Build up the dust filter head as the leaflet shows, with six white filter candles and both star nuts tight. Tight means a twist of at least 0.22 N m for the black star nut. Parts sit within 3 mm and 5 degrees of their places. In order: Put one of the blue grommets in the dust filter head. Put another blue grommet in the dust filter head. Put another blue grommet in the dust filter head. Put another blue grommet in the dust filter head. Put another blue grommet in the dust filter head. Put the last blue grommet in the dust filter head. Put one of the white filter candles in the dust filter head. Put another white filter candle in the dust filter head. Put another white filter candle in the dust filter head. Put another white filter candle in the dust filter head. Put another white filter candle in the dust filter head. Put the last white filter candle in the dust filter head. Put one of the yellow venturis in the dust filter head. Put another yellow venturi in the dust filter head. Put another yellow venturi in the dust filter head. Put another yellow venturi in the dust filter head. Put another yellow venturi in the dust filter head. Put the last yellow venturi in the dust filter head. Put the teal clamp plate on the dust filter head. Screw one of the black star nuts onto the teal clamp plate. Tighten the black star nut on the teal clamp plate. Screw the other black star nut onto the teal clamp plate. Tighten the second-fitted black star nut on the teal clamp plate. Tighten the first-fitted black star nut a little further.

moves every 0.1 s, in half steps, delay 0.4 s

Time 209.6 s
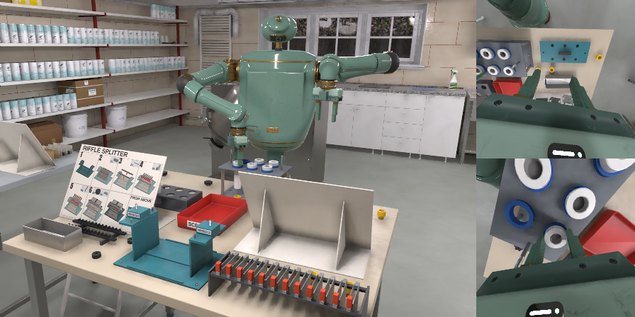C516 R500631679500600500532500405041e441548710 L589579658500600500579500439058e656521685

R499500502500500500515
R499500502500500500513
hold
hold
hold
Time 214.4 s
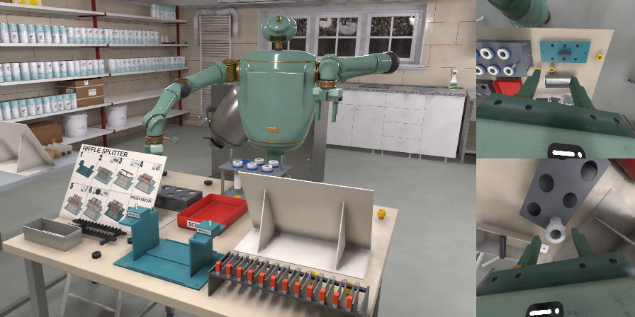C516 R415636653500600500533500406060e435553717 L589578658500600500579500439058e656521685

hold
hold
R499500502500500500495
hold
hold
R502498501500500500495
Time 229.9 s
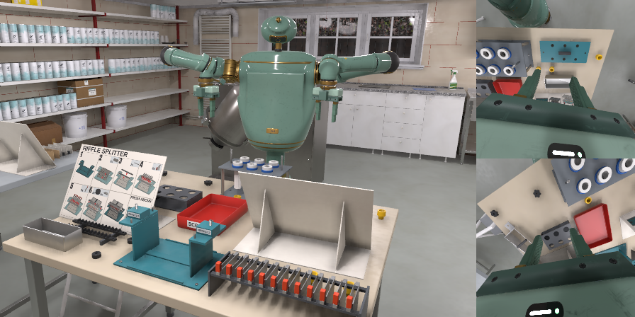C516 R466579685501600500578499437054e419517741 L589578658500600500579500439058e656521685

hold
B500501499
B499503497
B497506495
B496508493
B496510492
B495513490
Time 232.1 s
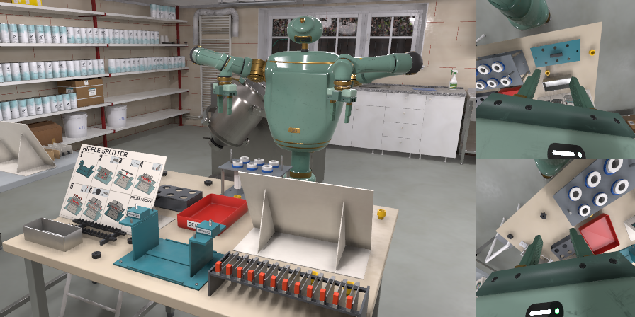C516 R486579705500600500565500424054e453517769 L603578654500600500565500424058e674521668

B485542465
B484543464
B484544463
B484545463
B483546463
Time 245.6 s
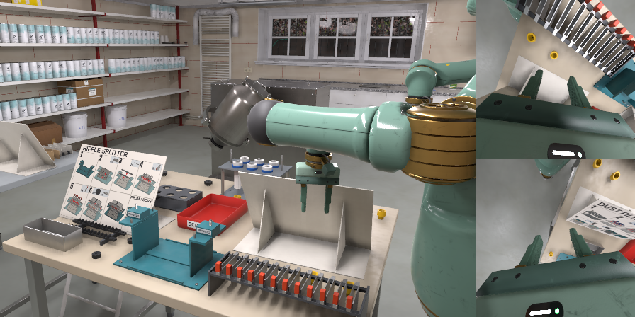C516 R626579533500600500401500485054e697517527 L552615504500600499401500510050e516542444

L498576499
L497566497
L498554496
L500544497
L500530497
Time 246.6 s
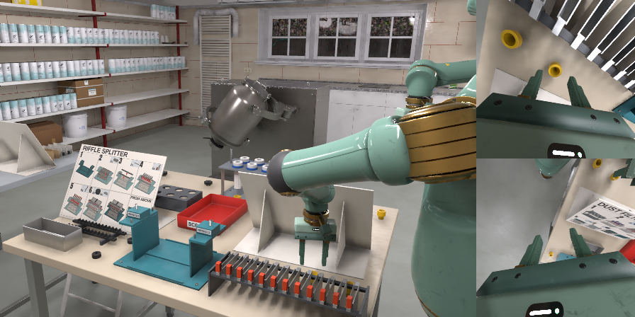C516 R626579533500600500401500485054e697517527 L553653505500600500401500510050e526567446

L501514498
L501528498
L501532498
L500528500
L502522501
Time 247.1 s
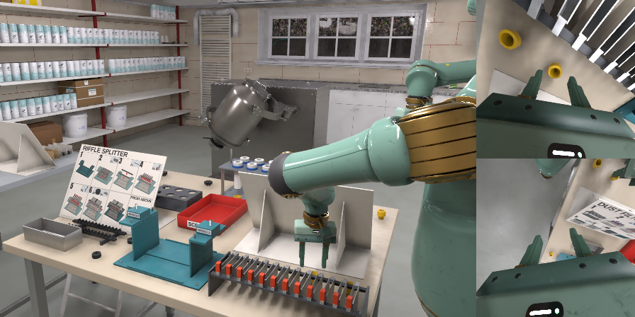C516 R626579533500600500401500485054e697517527 L553654505500600500401500510050e526567446

L503516500
hold
hold
hold
hold
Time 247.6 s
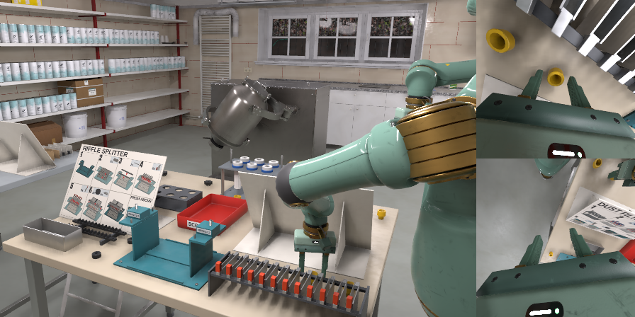C516 R626579533500600500401500485054e697517527 L553663505500600500401500510050e530572446

L500500500500500500496
hold
L501500498500500500496
hold
L498498499500500500496
hold
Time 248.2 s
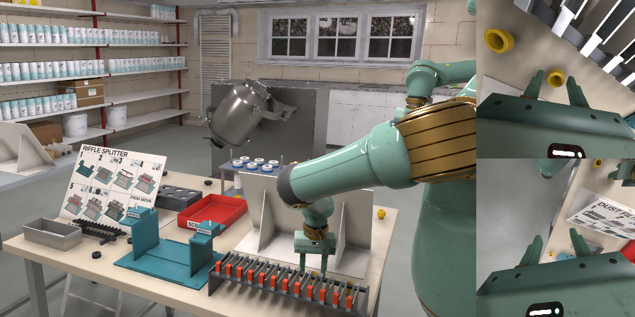C516 R626579533500600500401500485054e697517527 L553663505500600500401500510046e531573446

L500498500500500500496
hold
L500500500500500500496
hold
L501500498500500500496
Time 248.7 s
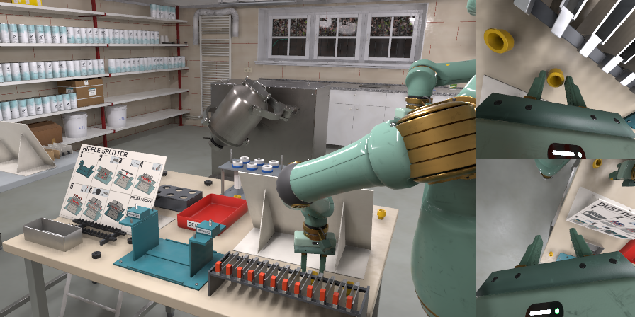C516 R626579533500600500401500485054e697517527 L553663505500600500401500510034e531573446

hold
L500500500500500500496
hold
hold
L501500498
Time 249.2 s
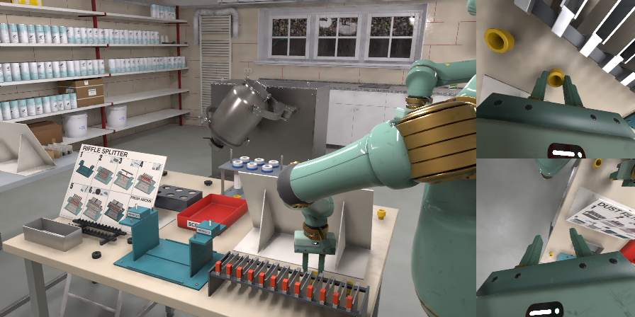C516 R626579533500600500401500485054e697517527 L553663505500600500401500510030e531573446

hold
L500494497
L500484497
L501470498
L502454501
L501436498e472456503
L500418497
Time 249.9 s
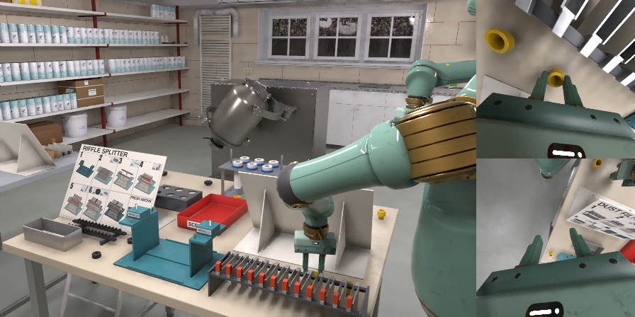C516 R626579533500600500401500485054e697517527 L554663505500600500401500510030e531573446

L500410497
L500410500
L500408500
L498406499
L492406494
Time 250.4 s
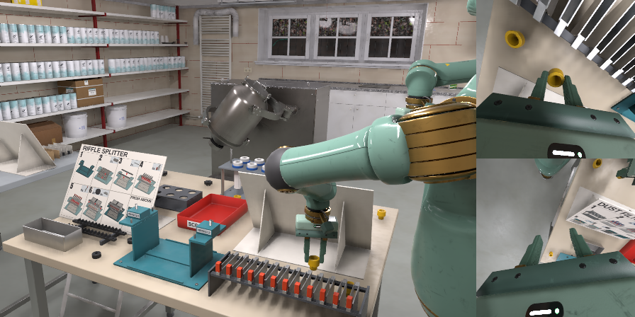C516 R626579533500600500401500485054e697517527 L554648505500600501401500510030e524563445

L487408487498496499500
L482410478498492499500
L477414471500490500500
L471420463499490502500
L464428452497490500500
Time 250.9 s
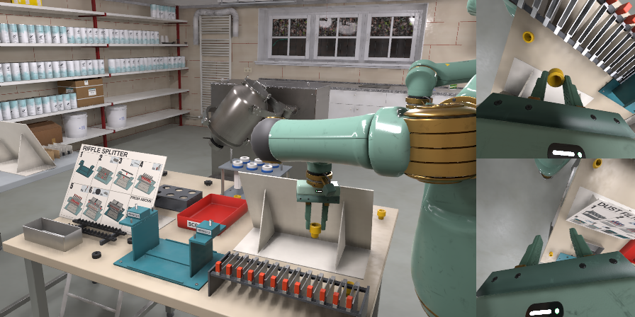C516 R626579533500600500401500485054e697517527 L553622504500600500401500510030e517548444

L461436444498490499500
L457442439498490499500
L454448436498490499500
L450454435497490500500
L451458436497490500500
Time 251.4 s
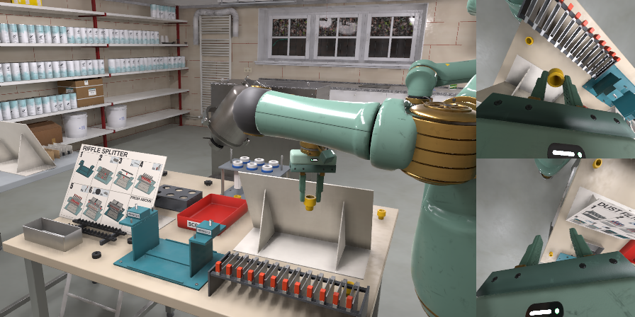C516 R626579533500600500401500485054e697517527 L547602497500600501400500502030e507532435

L456462437497490500500
L462466445498492499500
L469472456500494500500
L474480468499494502500
L481486476
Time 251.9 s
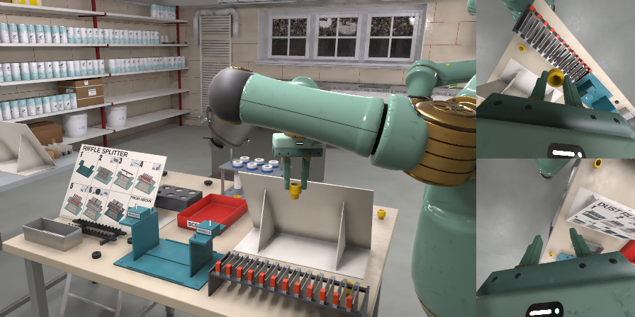C516 R626579533500600500401500485054e697517527 L533586478500600501400500492030e498523415

L487490487
L495496493500498500500
L498498499500498500500
hold
hold
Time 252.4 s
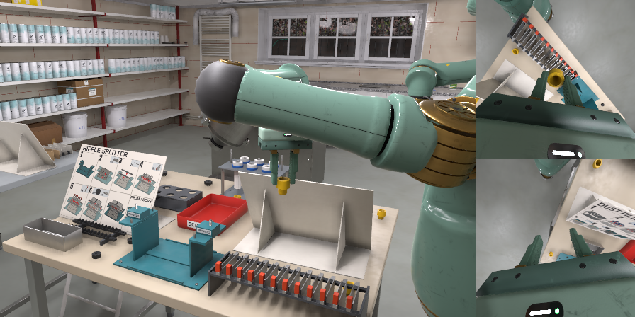C516 R626579533500600500401500485054e697517527 L525579467500600500401500486030e495520401

R492500491500502500496
R481502482 L501500498
R469502475500502500500
R458502466500506500500
R444502454500508500500
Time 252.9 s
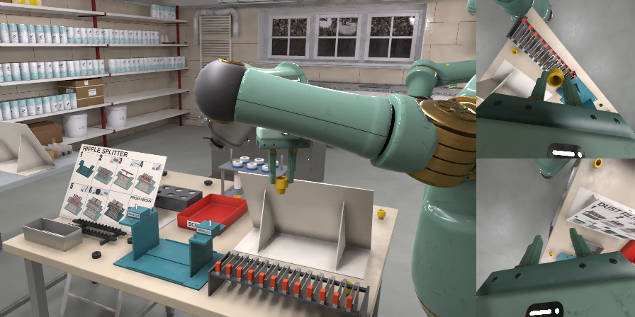C516 R626579533500600500401500485054e697517527 L524579466500600500401500486030e495520400

R434504445500508500500
R429506441499508502500
R428506440499508502500
R426504442499508502500
R428504440500508503500
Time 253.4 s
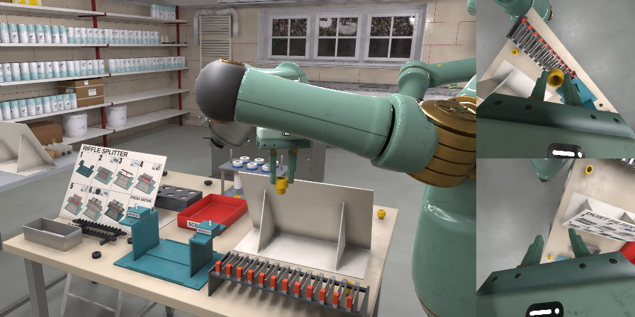C516 R616580524501600500401501490050e687516530 L524579466500600500401500486030e495520400

R429510441502510501500
R430516440500510500500
R432532444499508502500
R439550452499508502500
R451568465500508503500
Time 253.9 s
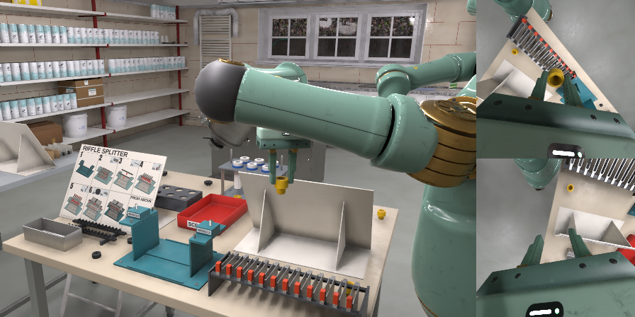C516 R595581508500600500400500498050e663516531 L524579466500600500401500486030e495520400

R465578476500508503500
R483586486500508503500
R497590495
R503592500500502500500
R503592500
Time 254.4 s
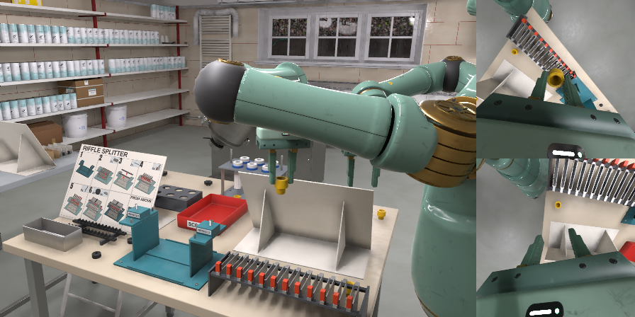C516 R578593494501600500400501506050e641523527 L524579466500600500401500486030e495520400

R503592500
R506592502
R504590501
R501588498
R500582497
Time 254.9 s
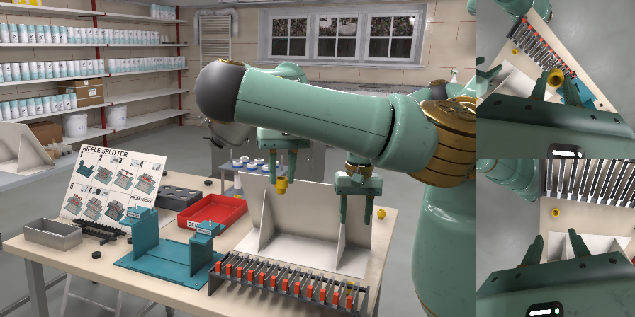C516 R576618492501600500401501511050e635539525 L524579466500600500401500486030e495520400

R500572500
R499558502
R500544500
R501530498
R501520498
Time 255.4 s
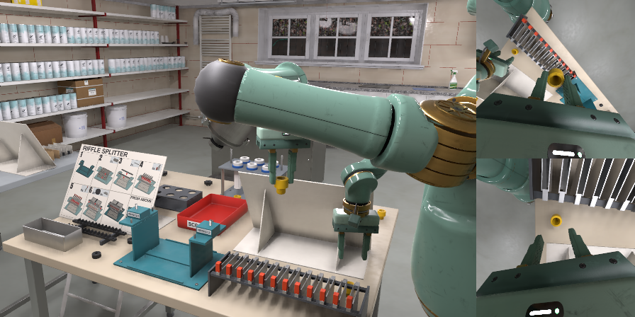C516 R576643492501600500401501511050e633555522 L524579466500600500401500486030e495520400

hold
R500502500
hold
hold
hold
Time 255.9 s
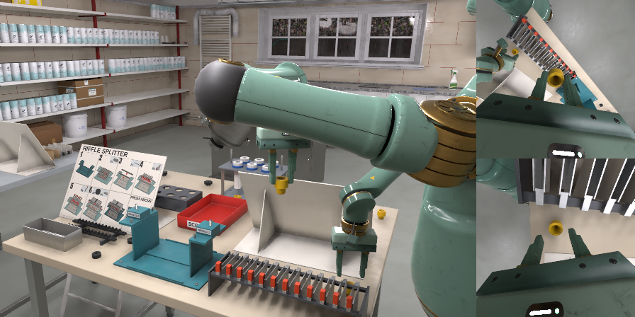C516 R576654492501600500401501510050e632562518 L524579466500600500401500486030e495520400

R500514500
R500528500
R500532497500500503500
R497530497
R498524496
R500514497
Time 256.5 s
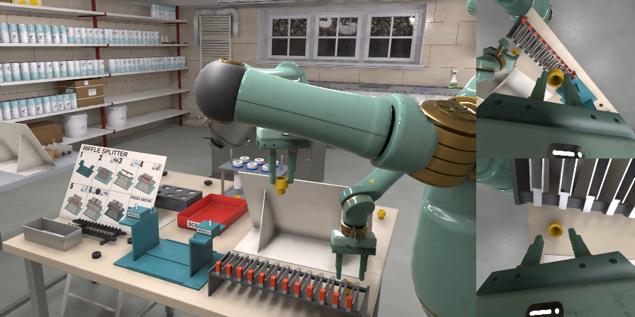C516 R576657492501600500401501511050e632563518 L524579466500600500401500486030e495520400

R501506498
hold
hold
R500500500500500500496
hold
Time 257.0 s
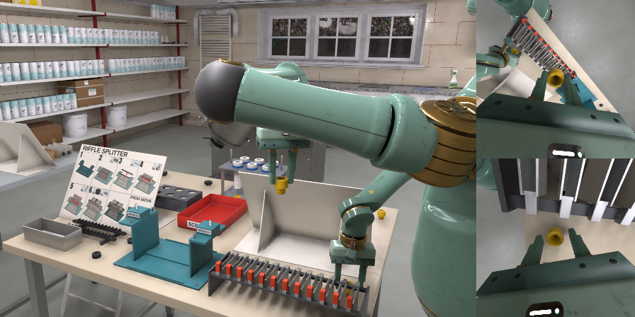C516 R576663492499600500401499510050e632568515 L524579466500600500401500486030e495520400

R501498498500500500496
hold
R500500500500500500496
R500500500
R500498500500500500496
hold
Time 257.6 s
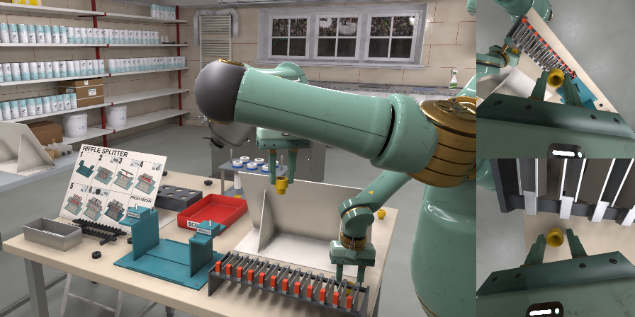C516 R576664491499600500401499510042e632569515 L524579466500600500401500486030e495520400

R501500498500500500496
hold
R501500498500500500496
hold
R500500500500500500496
